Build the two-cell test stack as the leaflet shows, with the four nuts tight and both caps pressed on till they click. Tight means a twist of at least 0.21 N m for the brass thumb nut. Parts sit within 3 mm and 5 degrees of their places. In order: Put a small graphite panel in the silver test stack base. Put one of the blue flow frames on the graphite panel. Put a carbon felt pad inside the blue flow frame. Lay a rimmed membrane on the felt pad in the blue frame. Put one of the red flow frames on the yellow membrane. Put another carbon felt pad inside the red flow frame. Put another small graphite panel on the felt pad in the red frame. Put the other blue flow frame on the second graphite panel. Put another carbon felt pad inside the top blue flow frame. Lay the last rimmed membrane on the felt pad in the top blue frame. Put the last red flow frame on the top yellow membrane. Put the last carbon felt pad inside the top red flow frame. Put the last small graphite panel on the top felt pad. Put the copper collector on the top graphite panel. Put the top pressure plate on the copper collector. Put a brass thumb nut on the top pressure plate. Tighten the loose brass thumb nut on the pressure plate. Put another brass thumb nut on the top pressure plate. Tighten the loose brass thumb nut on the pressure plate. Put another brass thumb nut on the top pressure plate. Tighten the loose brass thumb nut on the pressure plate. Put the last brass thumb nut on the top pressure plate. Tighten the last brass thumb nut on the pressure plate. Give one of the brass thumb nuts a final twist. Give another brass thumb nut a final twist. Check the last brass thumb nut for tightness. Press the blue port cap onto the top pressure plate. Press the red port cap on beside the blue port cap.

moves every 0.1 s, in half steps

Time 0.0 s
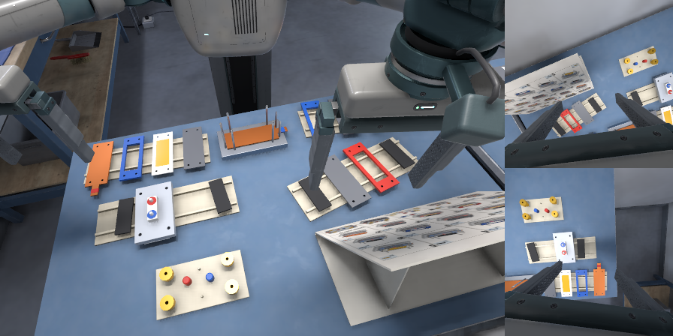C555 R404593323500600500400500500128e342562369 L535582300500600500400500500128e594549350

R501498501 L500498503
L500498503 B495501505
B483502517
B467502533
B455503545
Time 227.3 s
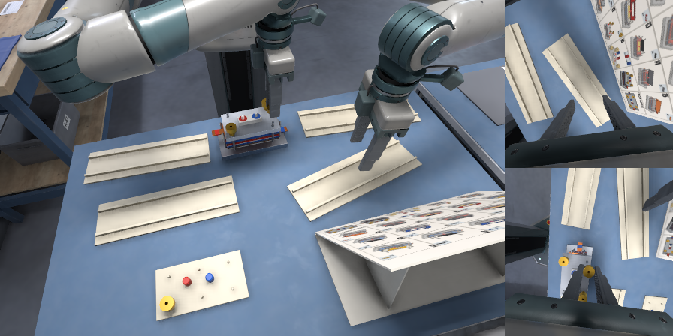C555 R506616372500600500520500402026e428556342 L554622342500600500502500400068e624561388

R501546510
R500532506499496499500
hold
hold
R499498501500500500500
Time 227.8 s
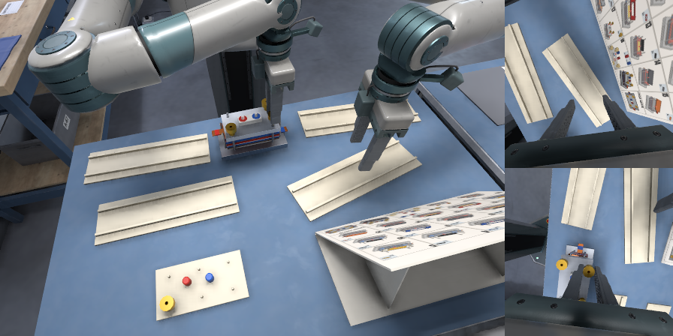C555 R507621373500600500523500403026e428561342 L554622342500600500502500400068e624561388

hold
hold
R498500504
R498502507
R497506506
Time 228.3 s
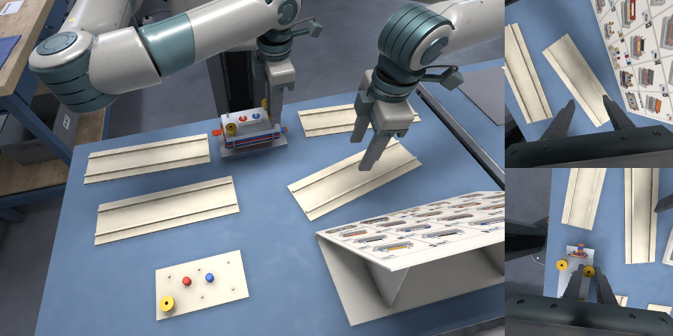C555 R507622373500600500523500403026e429561342 L554622342500600500502500400068e624561388

R496506504
R497506503
R496506504
R497510503
R497514503
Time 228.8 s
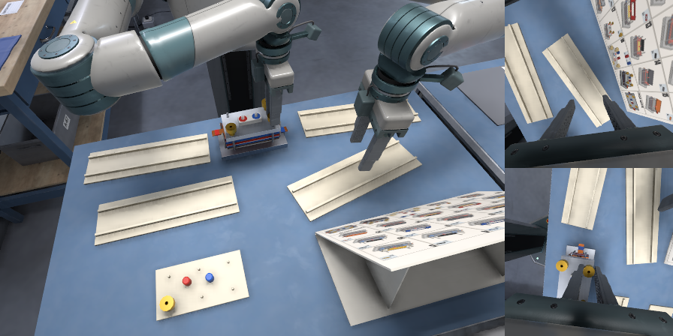C555 R507624374500600500523500403026e428562342 L554622342500600500502500400068e624561388

R497510503
hold
hold
R497500503500548500500e500494500
R497498503500594500500
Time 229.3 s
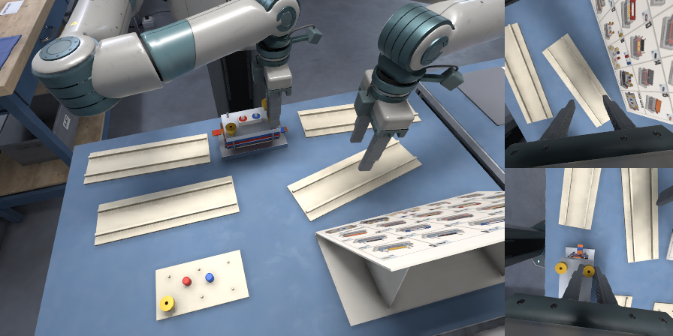C555 R507625374500600500509500400025e428563342 L554622342500600500502500400068e624561388

R497498503500628500500
R497498503500638500500
R497498503500642500500
R497498503500642500500
R497498503500642500500
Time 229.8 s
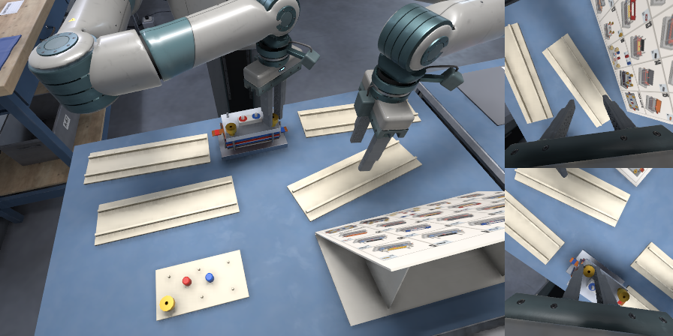C555 R507625374500600500419500441025e428561342 L554622342500600500502500400068e624561388

R497498503500642500500e497488500
R497498503500642500500
R498496504500642500500
R500496503500642500500
R500496503500642500500
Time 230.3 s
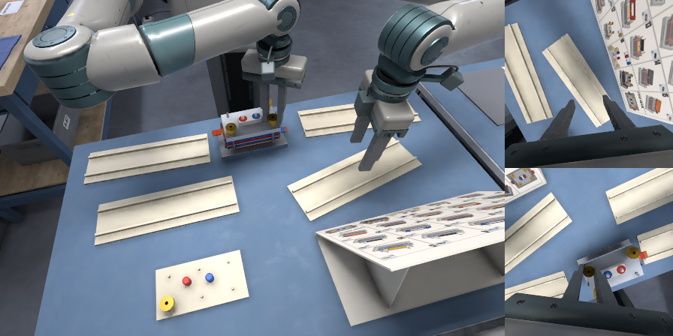C555 R507625374500600500409500542025e428559342 L554622342500600500502500400068e624562388

R499496501500642500500
R499496501500642500500
R499496501500642500500
R497496503500642500500
R497496503500642500500
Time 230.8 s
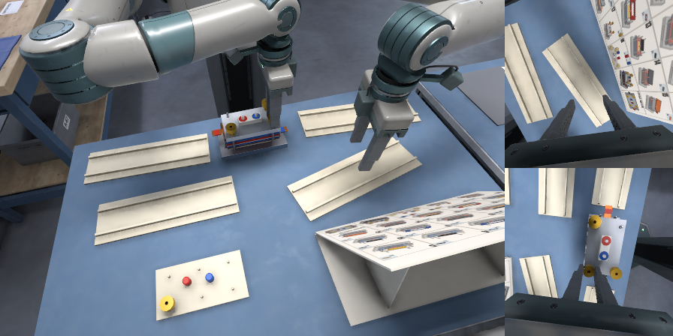C555 R507625374500600500492500600025e428557342 L554622342500600500502500400068e624562388

R497496503500642500500
R497496503500642500500
R497496503500644500500
R497496503500644500500
R497494503500642500500
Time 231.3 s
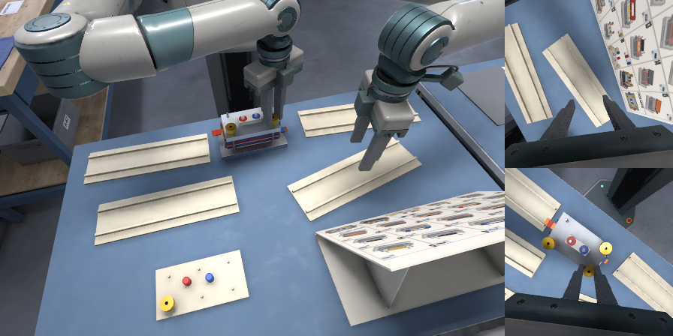C555 R507625373500600500583500556025e428554342 L554622342500600500502500400068e624562388

R497494503500642500500
R497494503500642500500
R498494504500642500500
R498494504500642500500
R497494503500640500514
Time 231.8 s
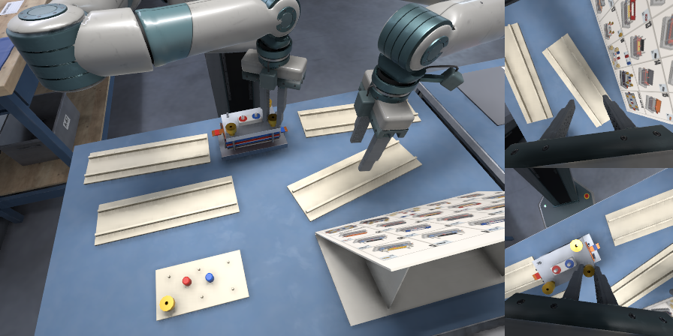C555 R507625373500600500589500455025e428551343 L554622342500600500502500400068e624562388

R498496504500574500509
R498496504500484500500
R500500503500406500500
R499500501500370500500
R497502500500360500500
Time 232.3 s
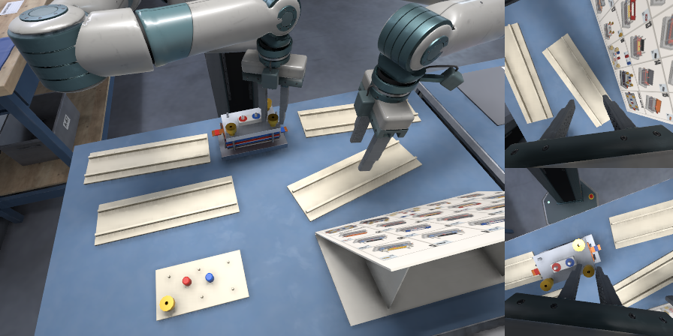C555 R507625374500600500599500484034e428552343 L554622342500600500502500400068e624562388

R497502500500358500500
R497500500499358499500
R499500501499358499500
R497500503499358499500
R499500501500358500500
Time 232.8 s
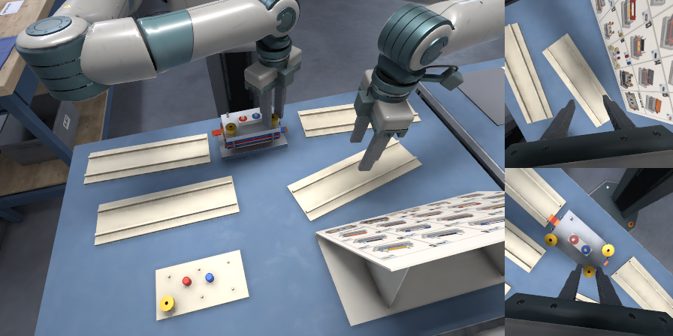C555 R507625374500600500563500578034e428555342 L554622342500600500502500400068e624562388

R499498501500358500500
R499498501500358500500e503506500
R497498503500358500500
R497498503500358500500
R499500501500358500500
